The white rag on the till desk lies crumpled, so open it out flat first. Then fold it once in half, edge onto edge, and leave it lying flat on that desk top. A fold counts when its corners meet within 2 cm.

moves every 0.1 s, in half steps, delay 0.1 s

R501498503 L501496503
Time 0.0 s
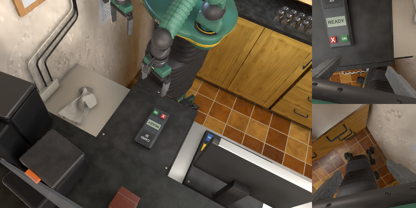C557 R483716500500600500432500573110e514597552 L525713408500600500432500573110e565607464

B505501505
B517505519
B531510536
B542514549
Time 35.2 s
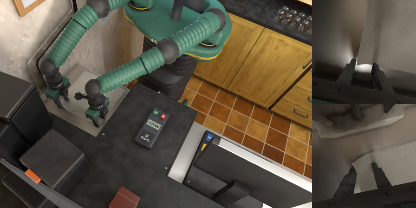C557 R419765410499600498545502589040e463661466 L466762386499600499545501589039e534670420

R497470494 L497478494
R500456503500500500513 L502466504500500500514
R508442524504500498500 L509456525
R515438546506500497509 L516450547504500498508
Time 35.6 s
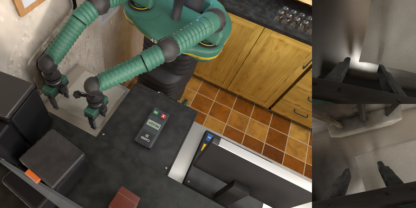C557 R418758411499600498546502589067e464654467 L466756387499600498545502589067e535664419

R524444568 L524454568504500498500e529438486
R529456587501500499506 L529462587504500498507e531438490
R532468592 L532470592
R529474587503500500503 L532474587501500499503
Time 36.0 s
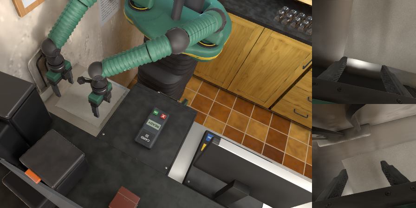C557 R423749427500600499546501589082e467634474 L471749403499600500545500589082e542649418

R522482567 L524482566
R516488545 L514488543
R508494521 L508494521
L505496507
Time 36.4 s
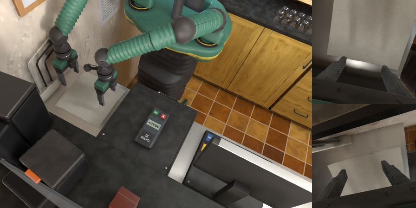C557 R426746437500600500545501589085e469627479 L474746413500600500545500589085e544642420

hold
hold
R504496501
R504502501 L503502503
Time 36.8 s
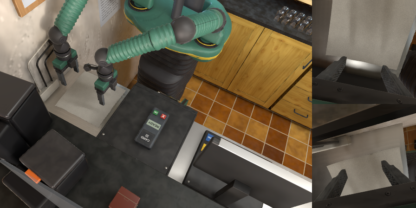C557 R426746437500600500546500589085e469627479 L474746413500600501545499589085e544642419

R504512501 L503514500
R503530500 L501530499
R503548497 L503548497
R503562497 L504562498
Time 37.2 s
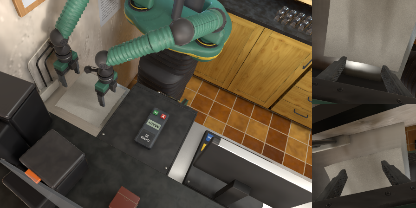C557 R426753437500600500546500589085e468631477 L474753412500600501545499589085e542646419

R501566499 L504568498
R503560500 L503560500e490544493
R503546500 L504546498e493538493
R504528501 L503528500
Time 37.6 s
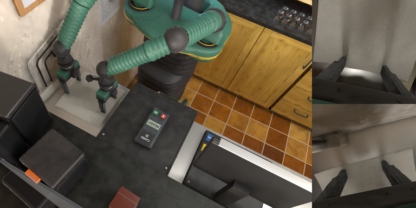C557 R426766436500600501546499589085e465640473 L474766412501600501545499589085e540654418

R503514500 L504516501
R504508501 L506510503
R503508500500500500490 L504510501501500499490
R503508500500500500490 L503510500501500499490
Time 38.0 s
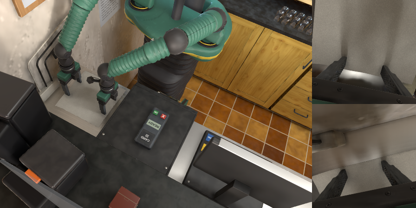C557 R426767436500600500546500589076e464641472 L474767412500600500545500589079e539655418

R501508501500500500490 L503510500500500500490
R501508501500500500490 L503510500500500500490
R500508500500500500490 L503510500501500499490
R500508500500500500490 L503510500501500499490
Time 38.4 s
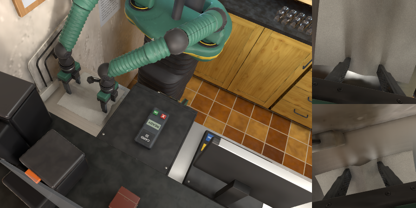C557 R427767436500600500545500589057e464641473 L474767412499600501545500589060e539656418

R501508499500500500490 L503510500500500500490
R500508500500500500490 L503510500500500500490
R500508500500500500490 L503510500501500499490
R500508500500500500490 L501510499501500499490
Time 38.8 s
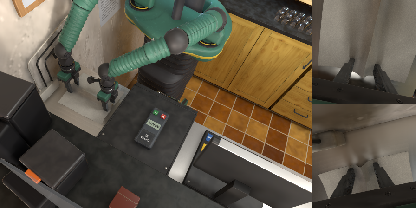C557 R426767436500600500545500589037e464641473 L474767412499600501545500589041e539656418

R503508500500500500490 L501510499501500499490
R503508500500500500490 L503510500500500500490
R501508501500500500490 L503510503500500500490
R500508500500500500490 L503510503501500499490
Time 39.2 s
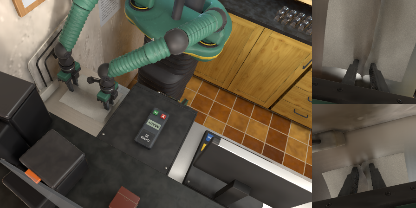C557 R427767436500600500545500589018e464641473 L474767412499600500545500589022e539655418

R500508500500500500491 L503510500501500499490
R500508500501500499491 L501510499501500499491
R501508499500500500495 L501510499501500499493
R500508500500500500495 L503510500500500500495
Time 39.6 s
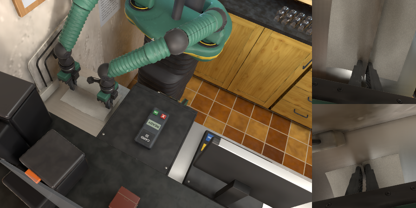C557 R426767436500600500545500589003e464641473 L474767412499600501545499589006e539656418

hold
R503508503
hold
hold
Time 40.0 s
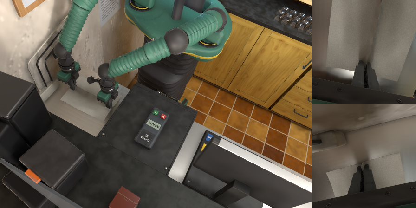C557 R426767436500600499545501589003e464641473 L474767412499600500545500589004e539655418

hold
hold
hold
hold
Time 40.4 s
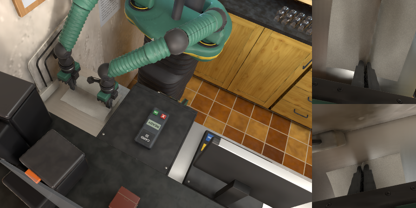C557 R426767436500600499545501589003e464641473 L474767412499600501545500589004e539655418

hold
hold
hold
hold
